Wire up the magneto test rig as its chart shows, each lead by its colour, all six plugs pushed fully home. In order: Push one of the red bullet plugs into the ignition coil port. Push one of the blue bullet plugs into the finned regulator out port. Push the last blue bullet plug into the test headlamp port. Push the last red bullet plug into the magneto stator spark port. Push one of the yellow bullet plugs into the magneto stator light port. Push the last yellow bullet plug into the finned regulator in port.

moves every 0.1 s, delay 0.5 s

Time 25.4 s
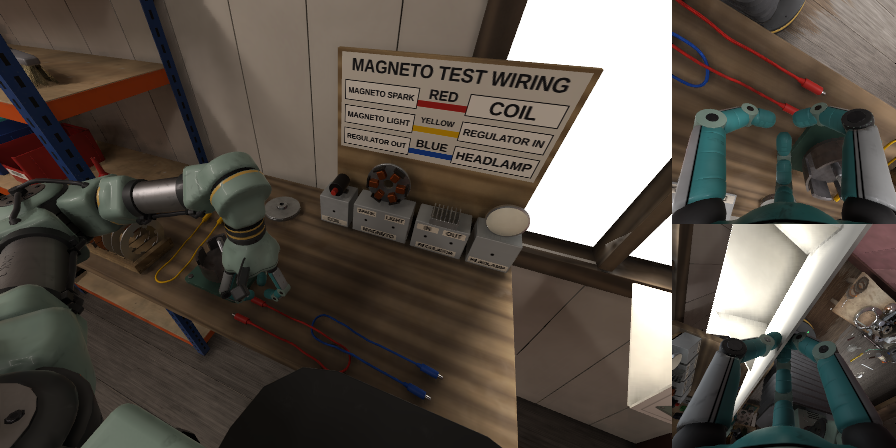C541 R658543268500600500460500408000t500489646i504502646m495502645e637512207 L466614333497600492418493444022t500519632i516490633m483490633e398565329 E523542

hold
Li501500501
Lt500496500i498502501m504502500
L498501499t500495500i497502501
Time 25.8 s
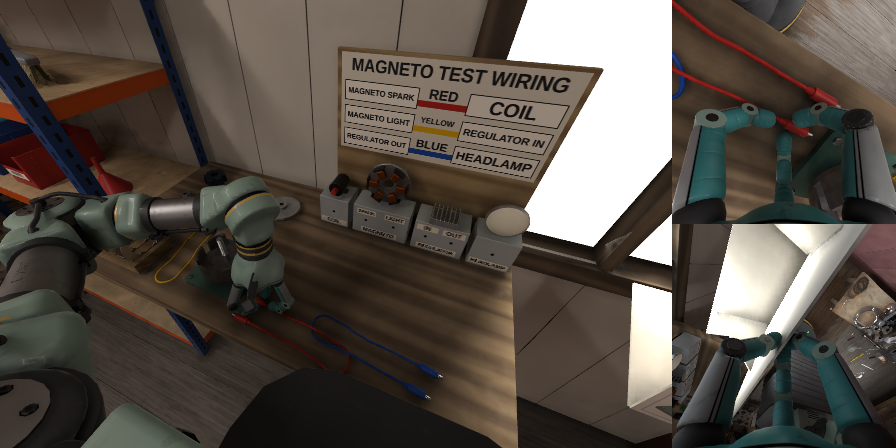C541 R658543268500600500460500408000t500489646i504502646m495502645e637512207 L466623333496599491418491443022t500519632i516491632m483490633e399569328 E523542

Lt500495500m504502500
L498501499t500496500i501499501m504502500
Lt500501500m504503500
Lt500500499i499500500m501501499
Lt500497498i495502499m504502497
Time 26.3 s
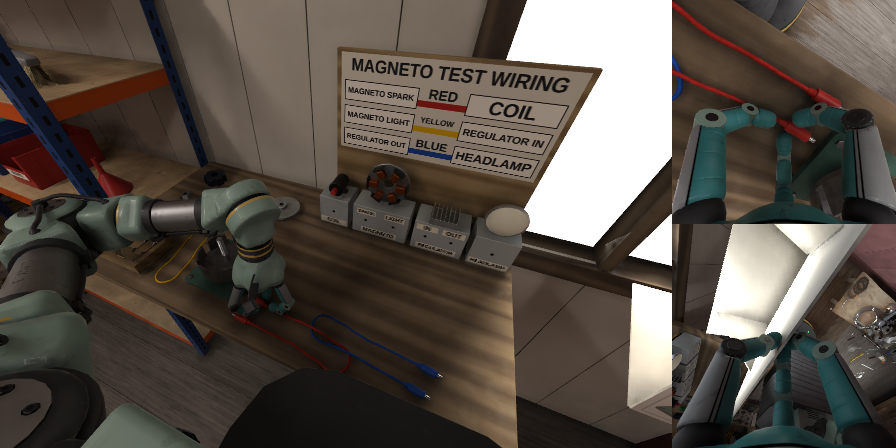C541 R658543268500600500460500408000t500489646i504502646m495502645e636512207 L466623333496599491418491443019t500518633i516491632m485491632e399569328 E523542

Li494503498m504502497
L498500499
L497497499
L497493500m503503498
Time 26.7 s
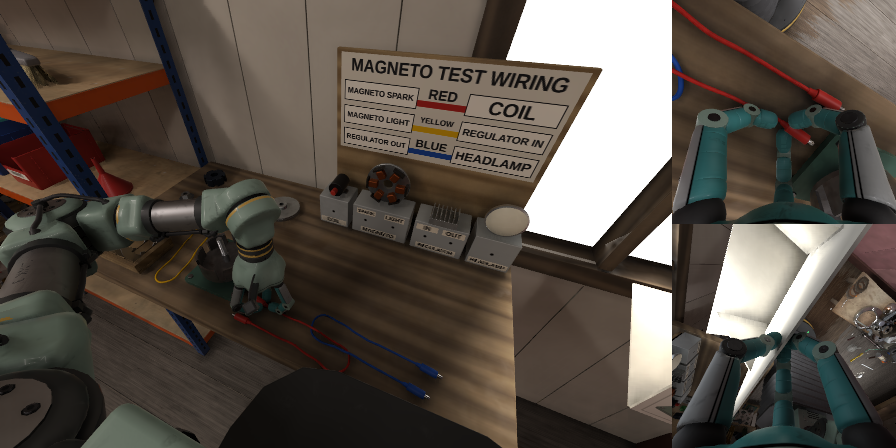C541 R658543268500600500460500408000t500489646i504502646m495502645e636512207 L466623333496599491418491443014t500515633i515492632m488493633e399569329 E523542

L499486500
L501480500t500497499
L504475501
L505474502t500498499i501499501m501503499
